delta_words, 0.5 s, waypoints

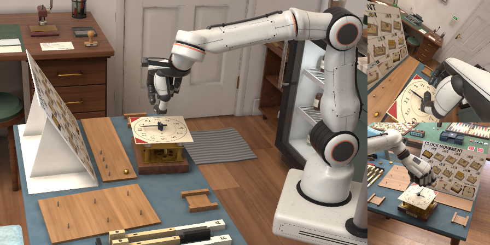R -36 744 1568, -10 99 4, -30 -7 95, 13, tips 24 43 154, 25 91 157, 9 62 105, -14 57 94, -30 55 85. Base. Camera 913, 3 45 89, 100 -7 0

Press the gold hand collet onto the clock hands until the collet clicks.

R left 31 up 26 near 16 tipnear 1 ccw 35t500500501i500500500m500500500r500501499l500500500 B500500500
